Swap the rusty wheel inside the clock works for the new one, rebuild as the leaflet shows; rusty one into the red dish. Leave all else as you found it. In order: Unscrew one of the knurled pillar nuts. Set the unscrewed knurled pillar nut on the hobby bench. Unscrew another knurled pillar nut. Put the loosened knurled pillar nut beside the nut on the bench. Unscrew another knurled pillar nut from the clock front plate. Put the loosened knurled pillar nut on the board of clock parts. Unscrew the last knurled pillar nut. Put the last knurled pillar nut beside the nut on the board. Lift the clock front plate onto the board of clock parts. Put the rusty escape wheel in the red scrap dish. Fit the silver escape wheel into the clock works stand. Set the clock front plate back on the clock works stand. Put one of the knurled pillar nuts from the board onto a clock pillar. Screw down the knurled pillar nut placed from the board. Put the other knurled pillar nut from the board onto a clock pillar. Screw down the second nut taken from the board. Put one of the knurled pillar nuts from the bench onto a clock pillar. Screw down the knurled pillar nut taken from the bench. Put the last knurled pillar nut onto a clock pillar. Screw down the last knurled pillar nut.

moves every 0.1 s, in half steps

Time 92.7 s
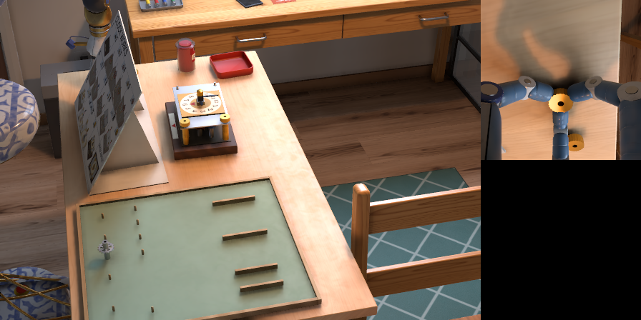C536 R397794753501600500550500586019t500482631i515508631m485508632e375671703

Rt500499500i499500500m501500500
Ri501500500m499500500
Rt500498500i501501500m499501500
Rt500498500i502501500m498501500
Rt500497500i502502500
Rt500496500i505503500m495503500
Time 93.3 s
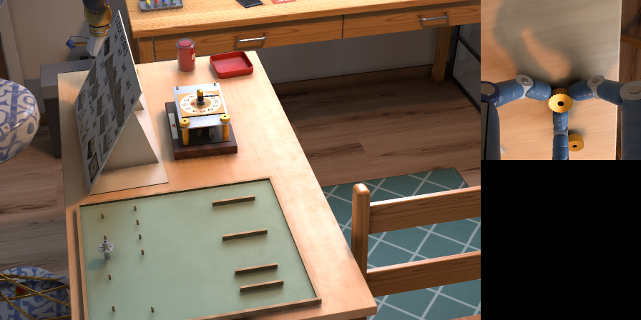C536 R397794753501600500550500587025t500479632i517510632m482510632e375671703

Rm496503500
hold
Rt500499501i502501501
R500486500500502500500
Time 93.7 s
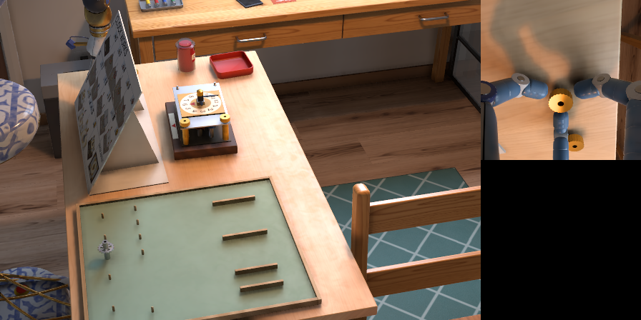C536 R397794753501600500550500587033t500476632i521512632m479512632e375671703

R498464499500508500500
R497438497500524500500
R497412500500544500500
R498398499499558502500
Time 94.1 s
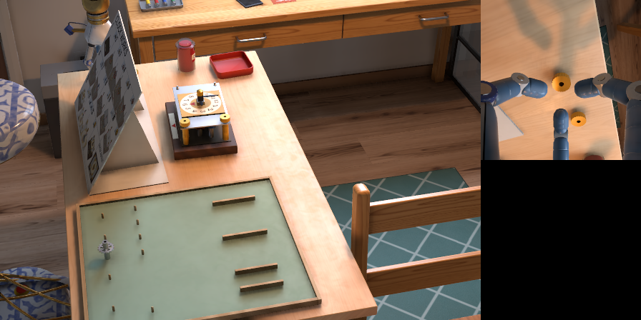C536 R397781753501600500565499576034t500475633i522512633m478513632e371662700

R500392497499562502500
R501390498500564500500
R506390500500564500500
R520400498499562502500
